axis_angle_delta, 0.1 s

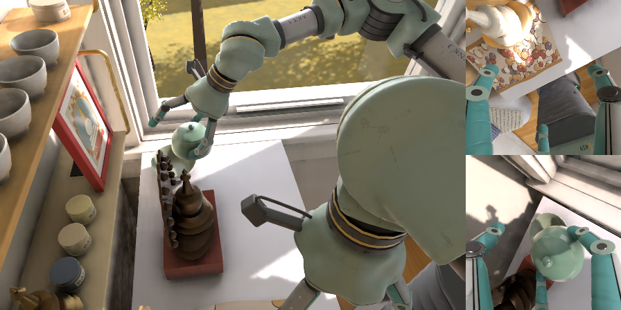R 626 -479 126, 52 -2 -85, -85 4 -52, 103, tips 0 -74 147, 47 22 150, -48 22 149. L 476 -62 251, 0 0 -100, 0 -100 0, 142, tips 0 82 147, 71 -41 147, -71 -41 147. Camera 599 56 623, -10 -67 -73, -99 14 1

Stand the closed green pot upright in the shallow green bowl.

right position: 3.8 0.3 -0.8; rotation: -0.74 -0.34 0.58 0.1; gripper: 8.8; thumb: 0.0 0.0 0.0; index: -2.2 -0.4 -0.2; middle: 2.2 -0.4 -0.2
left position: 0.0 0.0 0.0; rotation: -0.94 -0.34 0.09 0.1
